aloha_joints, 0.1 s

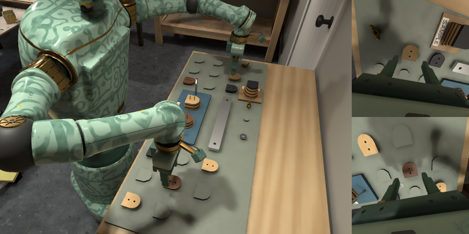R joints 133 57 -126 115 -105 89 -155, 468 -290 69, 0 0 -100, 0 -100 0, 59. L joints 97 48 -80 90 126 -118 84, 560 287 68, 0 0 -100, 5 -100 0, 62. Torso joints 238. Base. Camera 613 -673 686, -22 68 -70, 95 31 0
[1.691, 0.840, -1.399, 1.571, 2.202, -2.058, 1.461, 0.56, 2.321, 0.989, -2.205, 1.999, -1.832, 1.546, -2.706, 0.54, 0.238, 0.000, 0.000, 0.000]

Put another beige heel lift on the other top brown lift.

[1.689, 0.838, -1.399, 1.567, 2.201, -2.057, 1.459, 0.54, 2.321, 0.989, -2.205, 1.998, -1.832, 1.546, -2.706, 0.54, 0.238, 0.000, 0.000, 0.000]
